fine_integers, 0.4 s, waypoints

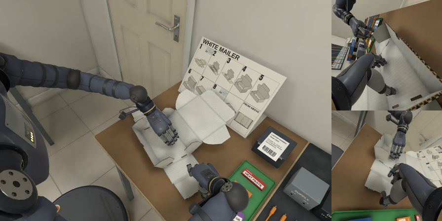R 501 -290 847, 2 12 -99, 14 98 12, 32, tips 16 15 112, 15 80 114, 7 43 74, -10 40 66, -21 39 60. L 532 -41 818, 36 -6 -93, 7 100 -4, 82, tips 12 4 124, 19 -92 125, 4 -94 125, -13 -95 122, -28 -96 107. Base. Camera 244 -478 1569, 37 55 -75, 83 -55 1
50085,-29032,84704,2187,31162,1917,3183,1579,1464,11239,1524,7951,11360,654,4342,7408,-976,4007,6591,-2144,3908,5970,53211,-4136,81818,869,27681,-677,8232,1162,410,12353,1855,-9236,12499,393,-9407,12543,-1258,-9514,12165,-2818,-9575,10675,0,0,0

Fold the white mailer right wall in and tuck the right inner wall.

50419,-29252,84304,2079,31234,1902,2491,1554,1514,10737,1588,7792,10750,656,4339,7420,-976,4006,6511,-2118,3913,5984,53472,-3729,79879,905,27897,-533,7863,1480,-22,12457,2128,-9341,12531,395,-9349,12544,-1261,-9497,12166,-2815,-9641,10645,3,-2,-1
